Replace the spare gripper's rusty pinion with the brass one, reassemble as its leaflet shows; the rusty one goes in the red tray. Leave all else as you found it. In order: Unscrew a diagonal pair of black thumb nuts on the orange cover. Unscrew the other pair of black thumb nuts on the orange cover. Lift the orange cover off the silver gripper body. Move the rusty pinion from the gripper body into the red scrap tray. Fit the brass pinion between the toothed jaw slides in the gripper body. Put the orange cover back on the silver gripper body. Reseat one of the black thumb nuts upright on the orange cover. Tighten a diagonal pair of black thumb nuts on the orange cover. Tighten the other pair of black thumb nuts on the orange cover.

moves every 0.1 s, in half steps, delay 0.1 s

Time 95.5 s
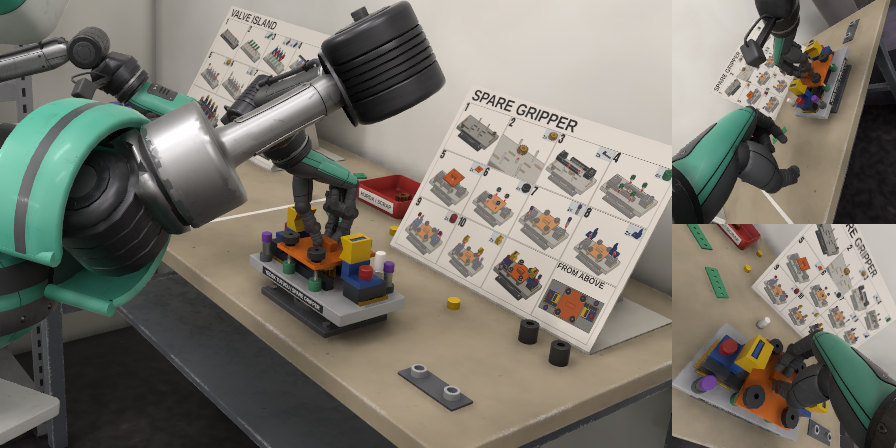C521 R504620548511599488582498558007t515535623i524557625m506558624r490543556l478541551e513541467 L452607575519597514402518511022t515479624i515427626m506456574r490460566l479461559e339587564

R498510498
R500508500
R500510500
R500508500
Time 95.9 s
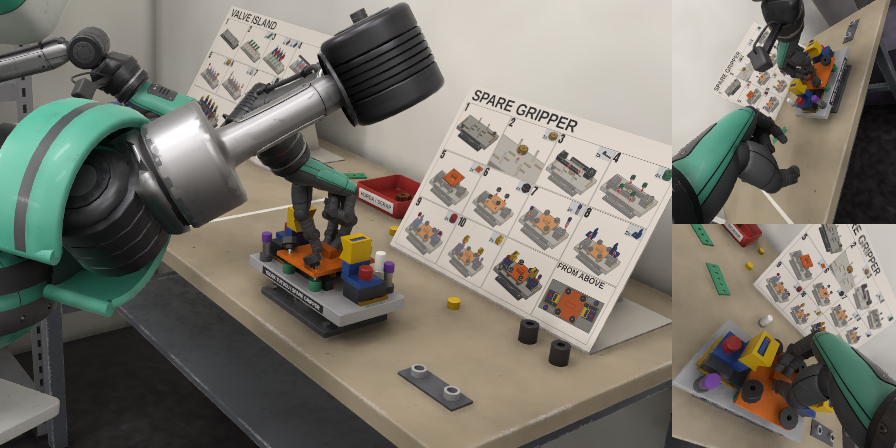C521 R504623547511599487582498558007t515535623i524557625m506558624r490543556l478541551e513542468 L452607575519597514402518511022t515479624i515427626m506456574r490460566l479461559e339587564

R500508500
R500506500
R498506500
R498506498
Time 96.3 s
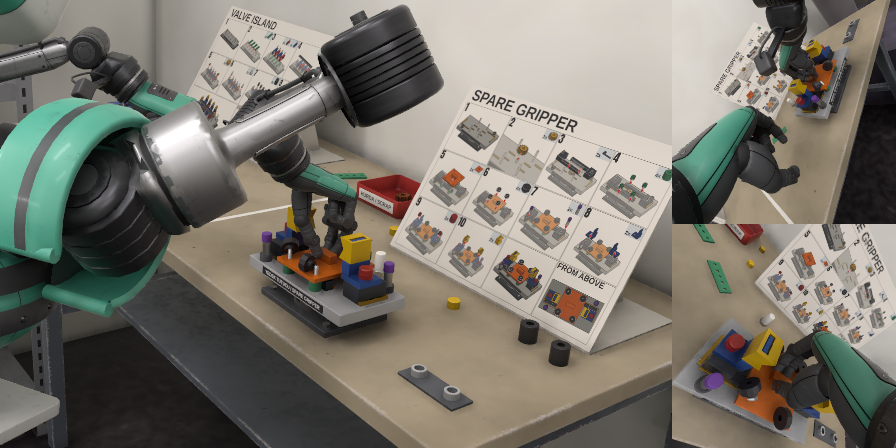C521 R504624548511599487582498558007t515535623i524557625m506558625r490543556l478541551e513542468 L452607575519597514402518511022t515479624i515427626m506456574r490460566l479461559e339587564

hold
R500498500
R500498500
hold
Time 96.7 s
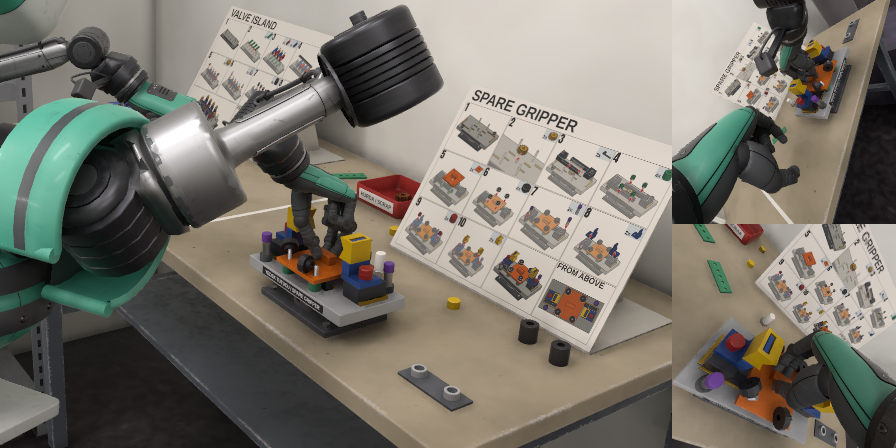C521 R504624548511599488582498558007t515535623i524557625m506558625r490543556l478541551e514542468 L452607575519597514402518511022t515479624i515427626m506456574r490460566l479461559e339587564

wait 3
Rt504525490i497485493m499488494
Rt501500500i500499500m500499500
Rt500499500i500501500m500501500
Rt500499500i500502500m500501500
Rt500499499m500502499
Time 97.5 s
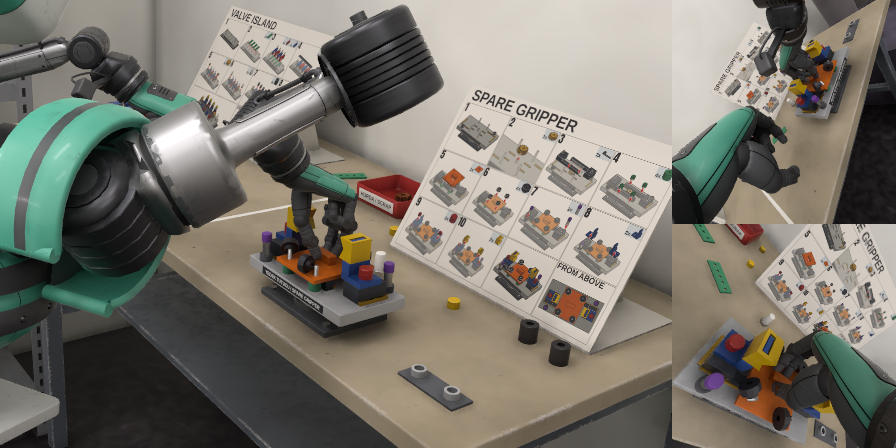C521 R504624548511599488582498558012t515532624i524559625m506559625r490543556l478541551e513542468 L452607575519597514402518511022t515479624i515427626m506456574r490460566l479461559e339587564

Rt500499499i500502499m500502499
Rt500496500i500504500m500505500r500498504l500499503
Rt500497501m500503501
Rt500498501r500498507l501498506
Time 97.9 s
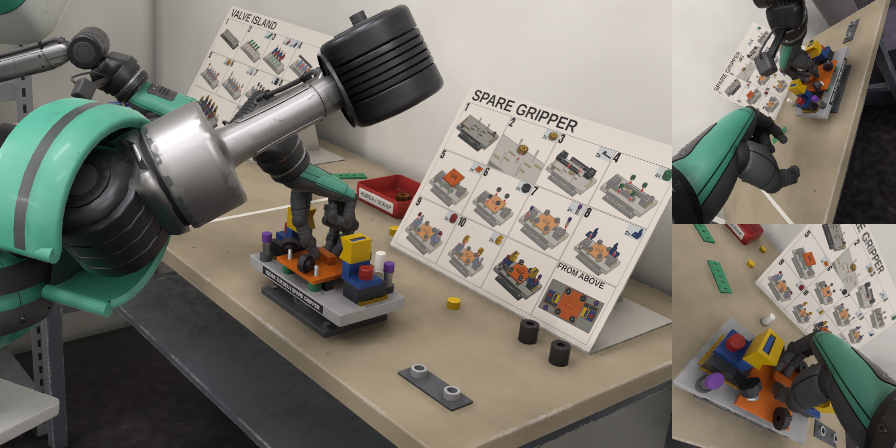C521 R504624548511599488582498558016t515531623i524561625m506562624r490543556l478541551e514542468 L452607575519597514402518511022t515479624i515427626m506456574r490460566l479461559e339587564

Rr500500504l500499504
Rt500501500r500500504l500500502
Rl500500502
Rr500500502l501499502
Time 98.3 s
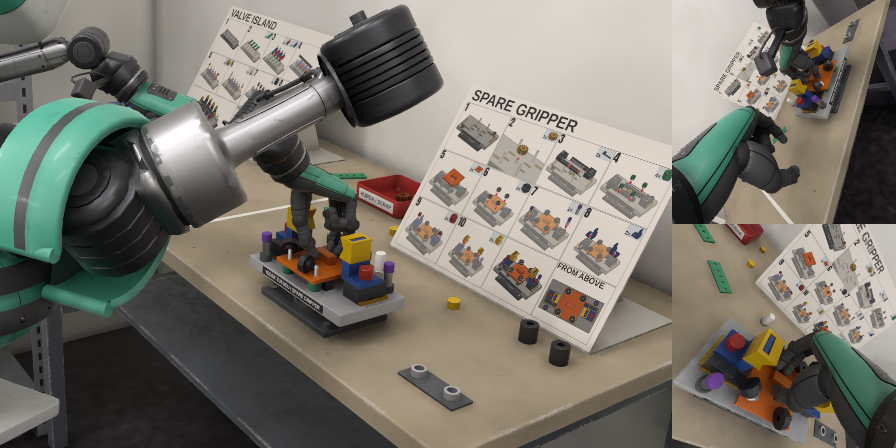C521 R504624548511599487582498558019t515529624i524563625m506564625r490541564l478539558e513542468 L452607575519597514402518511022t515479624i515427626m506456574r490460566l479461559e339587564

Rl501499502
Rr500499501
R500502498r500499501l500500501
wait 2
R500486500
R500472500
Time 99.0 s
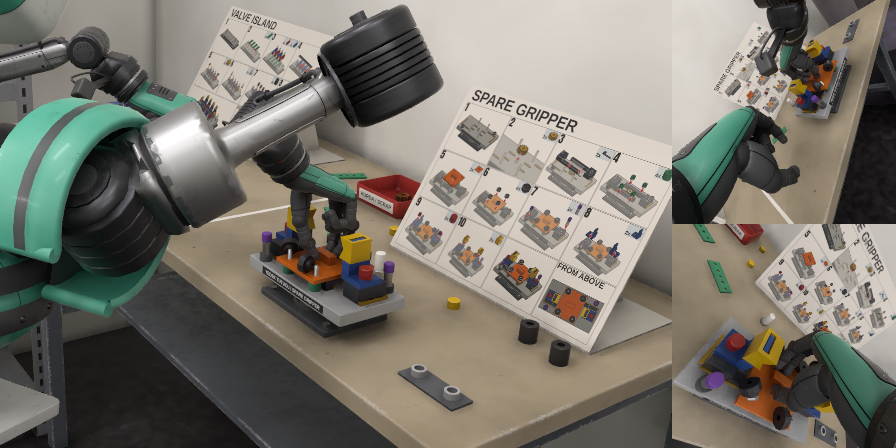C521 R504624547511599488582498558019t515530624i524564625m506564625r490540566l478539559e513542468 L452607575519597514402518511022t515479624i515427626m506456574r490460566l479461559e339587564

R500462500
R500456498
R500440498
R503428493
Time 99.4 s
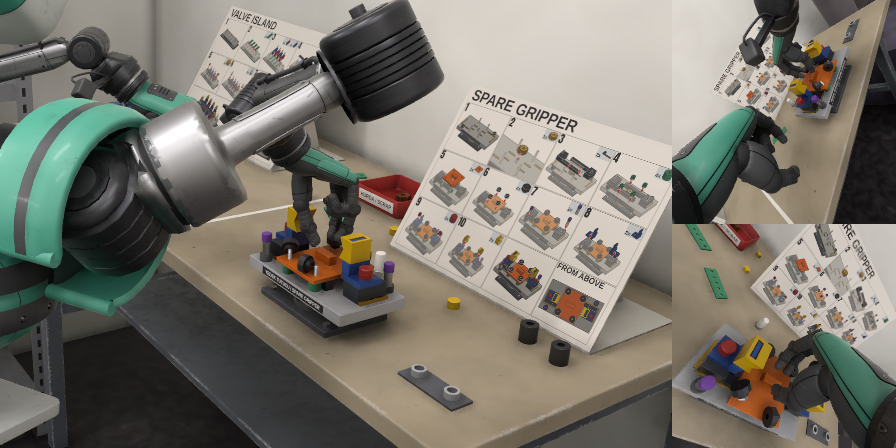C521 R504617547511599488582498557019t515530624i524564625m506564625r490540566l478539559e513540466 L452607575519597514402518511022t515479624i515427626m506456574r490460566l479461559e339587564

R519436468502500502500
R536458437505498505500
R551482415505500505500
R557498405505500505500
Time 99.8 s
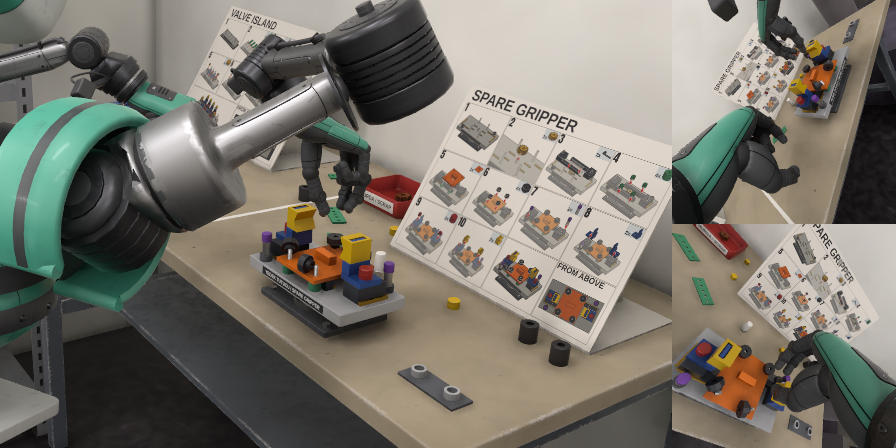C521 R509604539509599490581498558019t515530624i524564625m506564625r490540566l478539559e518542446 L451607575520597514402518511022t515479624i515427626m506456574r490460566l479461559e338587564

R557506403505500505500
R555508404505500505500
R555508404505500505500
R553510406505500505500e471698422
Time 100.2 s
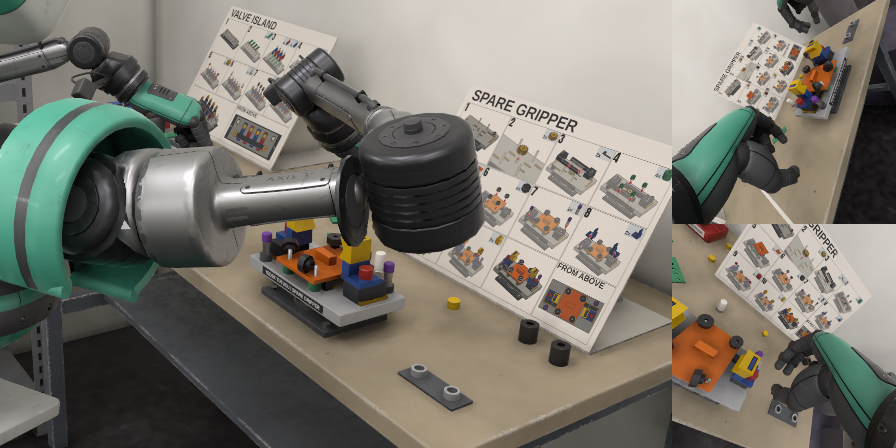C521 R521605518505600495581499558019t515530624i524564625m506564625r490540566l478539559e521574421 L452607575520597514402518511022t515479624i515427626m506456574r490460566l479461559e339587564

R554512408503500506500e450670443
R554510408503502506500e440628455
R542508424e448586468
R533506442500502502500e460554480
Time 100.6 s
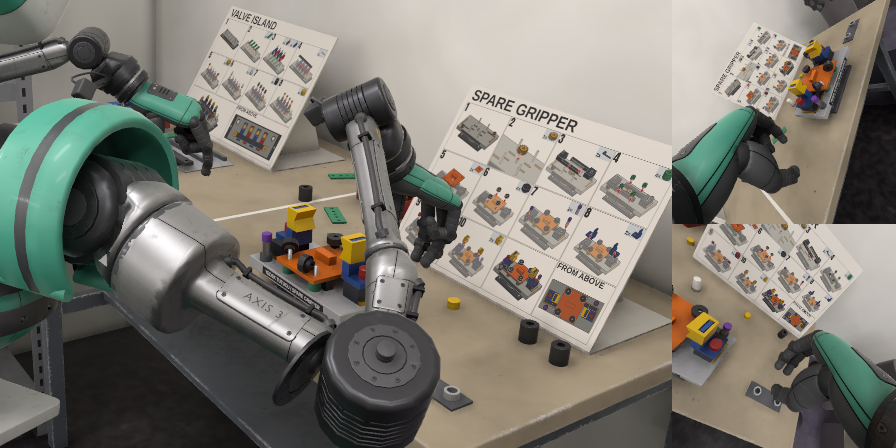C521 R532607500500600501581500559019t515530624i524564625m506564625r490540566l478539559e509604411 L452608575519597514402518511022t515479624i515427626m506456574r490460566l479461559e338587564

R519502468
R508500488
R502500498
hold
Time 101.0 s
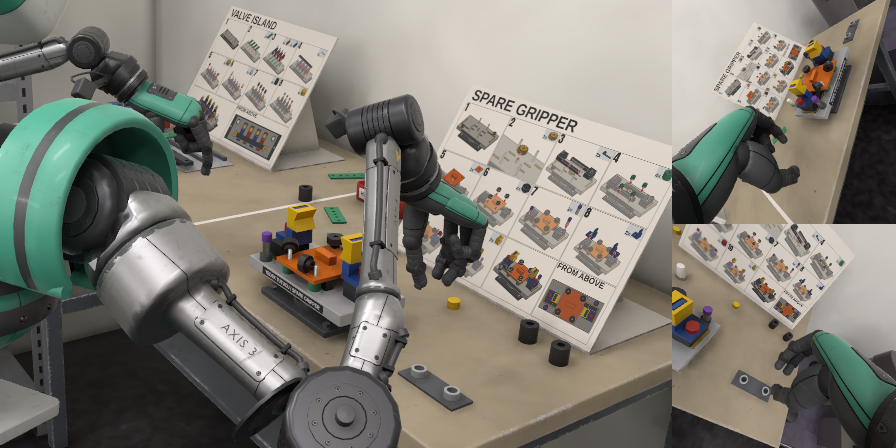C521 R535607494500600501581500558019t515530624i524564625m506564625r490540566l478539559e507607410 L452607575519597514402518511022t515479624i515427626m506456574r490460566l479461559e339587564

L502500498t500499500i500502500
L522498484508500501500t500496500i500505499
L545496468515500504500t500499500i500502500
L567496452521498507500
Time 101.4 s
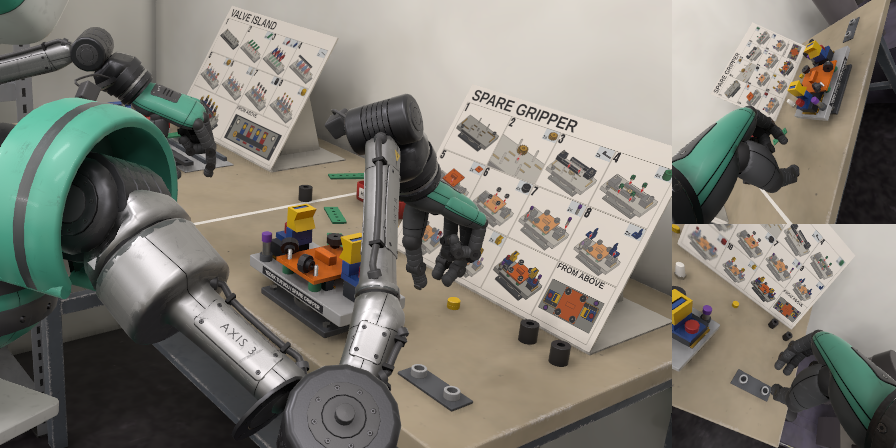C521 R535607494500600500581500558019t515530624i524564625m506564625r490540566l478539559e507607409 L455607573519597517402517512019t515477624i515430625m506456574r490460566l479461559e340587564

L580496444526498508500
L583496440530498507500
L583496440530498507500
L583496440529498505500e603468485
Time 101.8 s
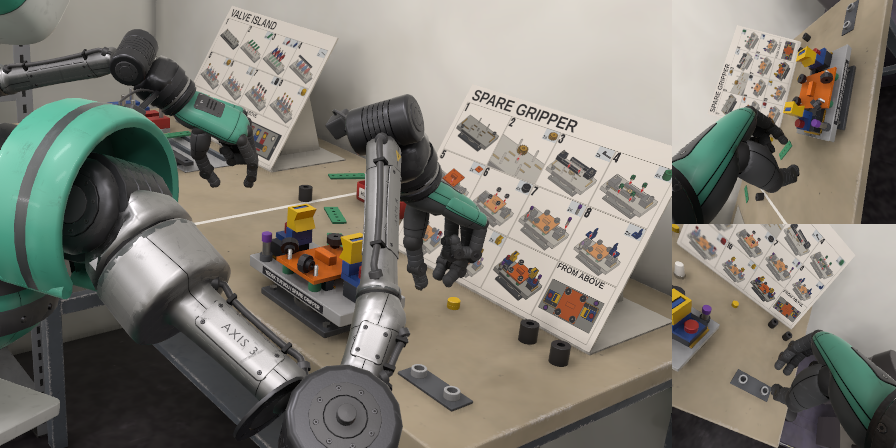C521 R535607494500600500581500558019t515530624i524564625m506564625r490540566l478539559e507607409 L471607562513593535401509513020t515478624i515429626m506456574r490460566l479461559e358583565

L583498440529498505500
L578504445527498506500
L567510450523500506500
L541524469515500504500
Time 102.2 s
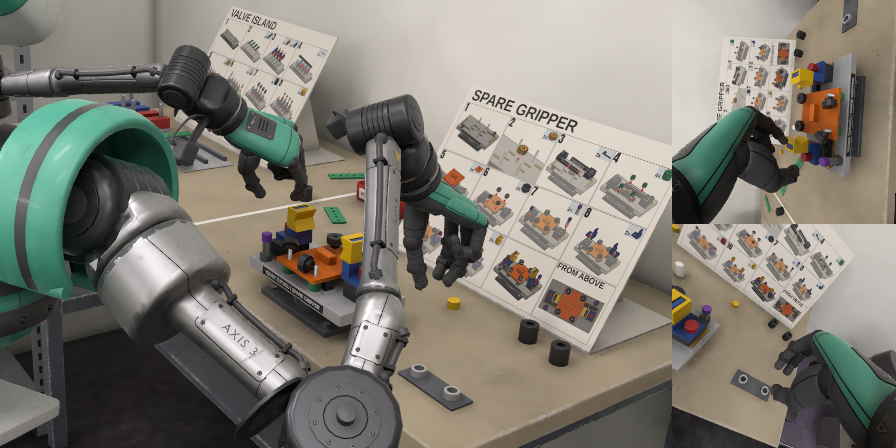C521 R535607494500600500581500558019t515530624i524564625m506564625r490540566l478539559e507607410 L490607550507583555401500513020t515478624i515429626m506456574r490460566l479461559e384576559

L514534489
L500526502
hold
hold
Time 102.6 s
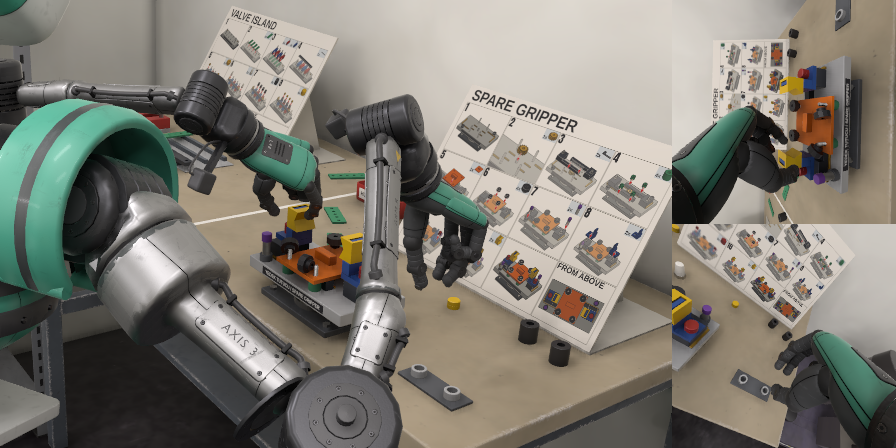C521 R535607495500600500581500558019t515530624i524564625m506564625r490540566l478539559e507607410 L491612549507582557401500513020t515478624i515429626m506456574r490460566l479461559e386578557

L500500498
hold
hold
L500516500500494500500
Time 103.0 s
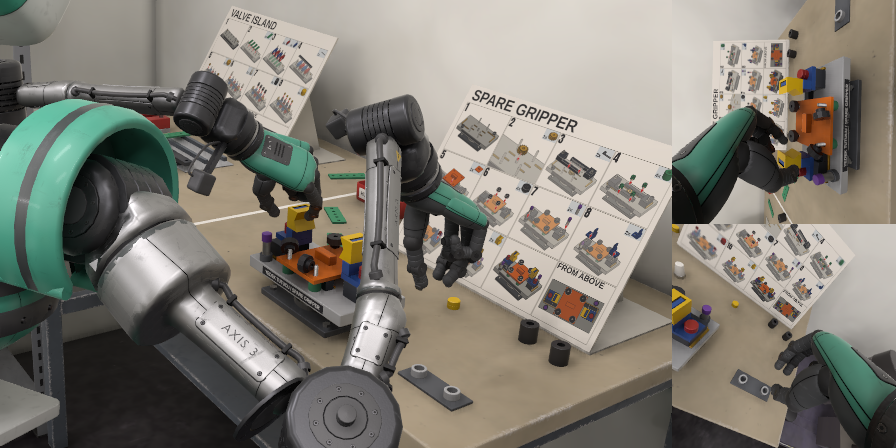C521 R535607494500600500581500558019t515530624i524564625m506564625r490540566l478539559e507607410 L492612549507582557401500513020t515478624i515429626m506456574r490460566l479461559e386578557

L500534500500488500500
L500542500500488500500
L500542500500490500500e507512495
L500538500500492500500
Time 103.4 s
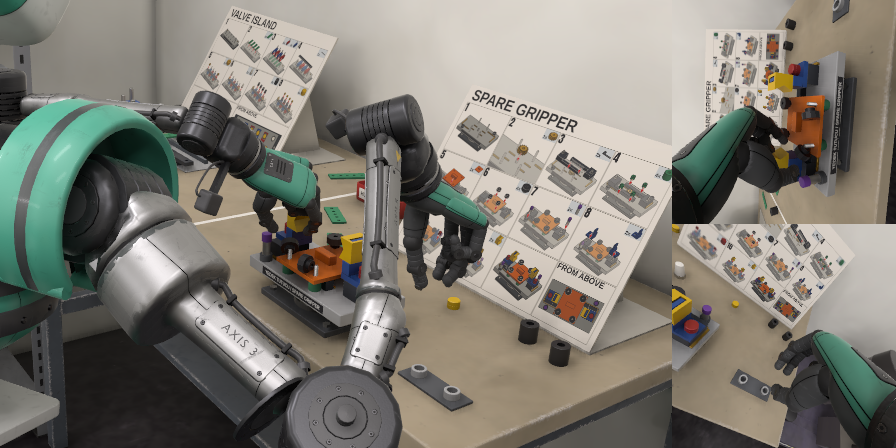C521 R535607494500600500581500558019t515530624i524564625m506564625r490540566l478539559e507607410 L491620549503582557400500505020t515478624i515429626m506456574r490460566l479461559e388582556

L500530500
L500516500
L500506500
hold
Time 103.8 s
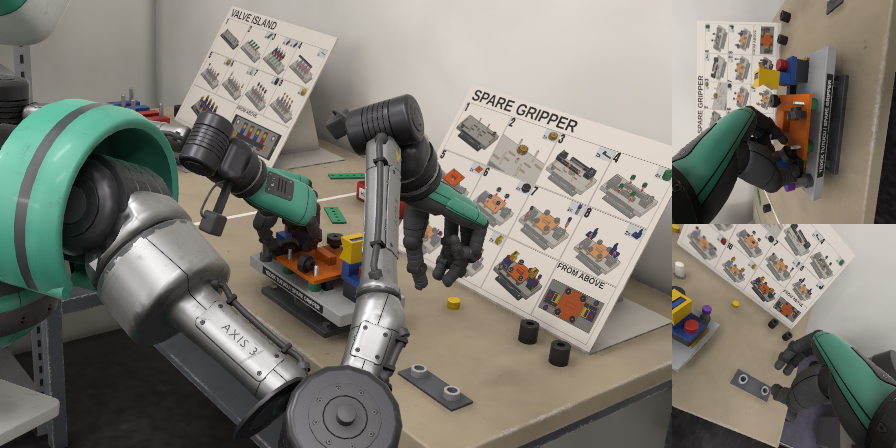C521 R535607494500600500581500558019t515530624i524564625m506564625r490540566l478539559e507607410 L491624549501582557400500503020t515478624i515429626m506456574r490460566l479461559e388583556

hold
Lt500498500i500504500
Lt500496500i500506500
hold
Lt500496500i500506499
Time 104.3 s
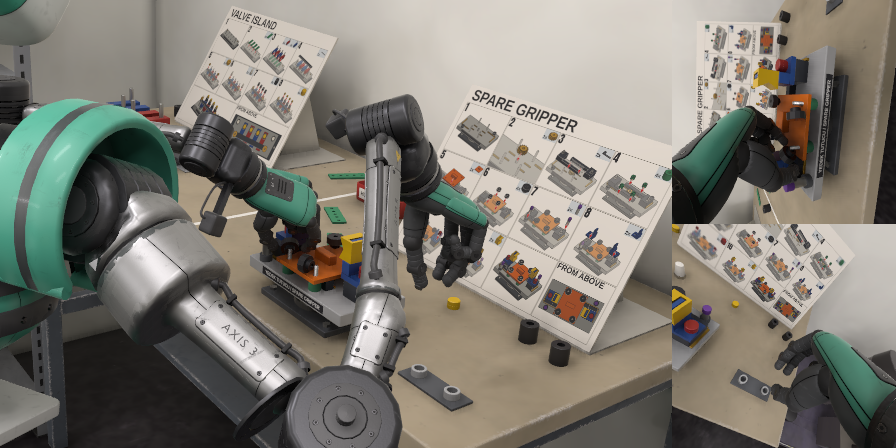C521 R535607494500600500581500558019t515530624i524564625m506564625r490540566l478539559e507607410 L491624549502582557400500503016t515475624i515433626m506456574r490460566l479461559e388583556

Lt500497500i500506500
Lt499497500i500505500
Lt500498499i500502499
Lt501492498i501507497m500500498r500499498l500500499
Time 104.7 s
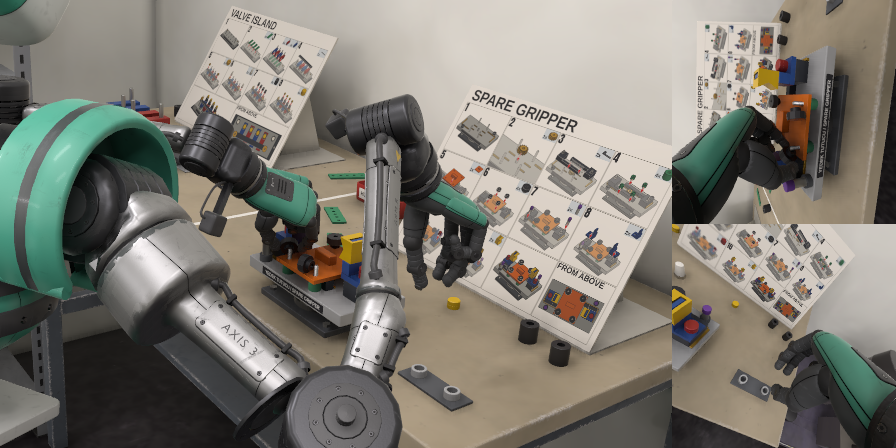C521 R535607494500600500581500558019t515530624i524564625m506564625r490540566l478539559e507607410 L491624549502582557400500503012t515473624i515437626m506456574r490460566l479461559e388583556

Lt502487497i502512496m500500497r500500497l501500497
Lt501486497i502512496m500500497r500500497
Li502513496m500500497r500500497l501499497
Lt501486496m500500497r500500497
